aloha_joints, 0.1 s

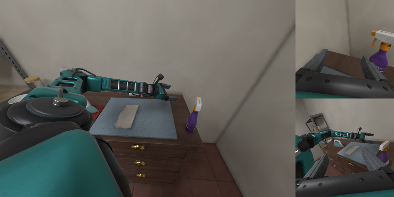R joints 32 37 -15 126 -65 65 -27, 346 -53 386, -5 99 -10, 99 4 -14, 94. L joints 56 79 -76 99 -155 3 39, 571 374 208, 89 -30 -33, -40 -87 -29, 94. Torso joints 260. Camera 98 67 532, 54 62 -56, 75 -66 0
[0.985, 1.375, -1.325, 1.734, -2.710, 0.051, 0.677, 1.00, 0.550, 0.645, -0.261, 2.192, -1.142, 1.141, -0.467, 1.00, 0.260]

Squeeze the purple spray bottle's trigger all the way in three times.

[0.899, 1.295, -1.167, 1.691, -2.476, 0.169, 0.282, 1.00, 0.551, 0.645, -0.260, 2.192, -1.141, 1.141, -0.467, 1.00, 0.260]
